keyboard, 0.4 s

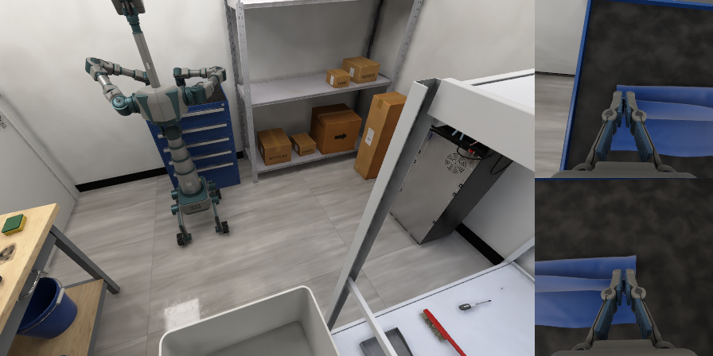R -747 741 1980, -20 80 56, 94 0 34, 4. L -962 741 1914, -21 80 57, 94 0 35, 3. Base. Camera 1785, -2 67 74, 100 3 0

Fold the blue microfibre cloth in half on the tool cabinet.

R> d15 f28 s35 i5 j2 x4 L> d11 f28 s33 i5 j2 x3
